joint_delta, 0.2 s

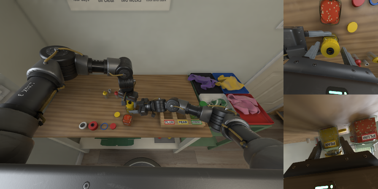R joints 47 22 -81 87 -21 -1 46, 503 76 47, 17 88 -44, -98 19 0, 58. L joints 88 11 -106 92 -74 -3 150, 504 89 96, 0 0 -100, 35 94 1, 70. Torso joints 789. Base. Camera 125 2 678, 62 1 -79, 2 -100 0

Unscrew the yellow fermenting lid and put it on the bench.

R500500500500500500500487 L500500501499499499505501 B500500500
